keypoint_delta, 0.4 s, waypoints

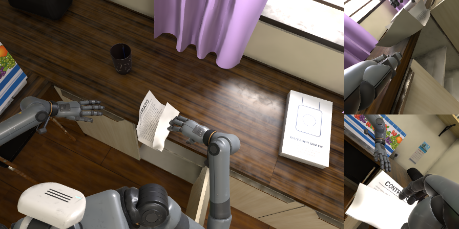R 89 1020 402, -35 90 25, -75 -43 50, 82, tips 17 -1 125, 28 96 125, 6 99 125, -17 97 121. L -342 1107 505, 17 97 15, -95 20 -23, 28, tips 58 -103 74, 33 -142 96, 6 -153 101, -22 -144 97. Camera 1883, 5 90 43, 100 -5 0

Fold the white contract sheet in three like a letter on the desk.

R528562467438483537474453510t500504499i499493499m500491499r500492500 L500500500505499501496501499t500500499i500500500m500500500
